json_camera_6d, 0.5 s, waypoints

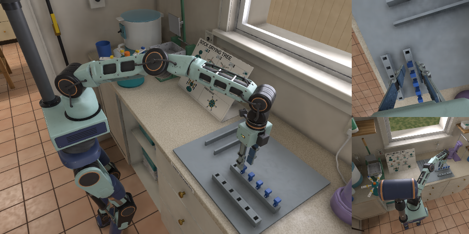R 255 163 896, 0 77 63, 86 -33 39, 36. Base. Camera 793, 0 -78 -63
{"arm": {"position": [0.255, 0.163, 0.896], "rotation": [-0.512, -0.542, 0.667, 0.859, -0.327, 0.394], "gripper": 0.036}, "base": [0.000, 0.000, 0.000]}

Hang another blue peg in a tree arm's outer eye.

{"arm": {"position": [0.254, 0.176, 0.905], "rotation": [-0.512, -0.542, 0.666, 0.859, -0.327, 0.394], "gripper": 0.036}, "base": [0.001, 0.000, 0.000]}
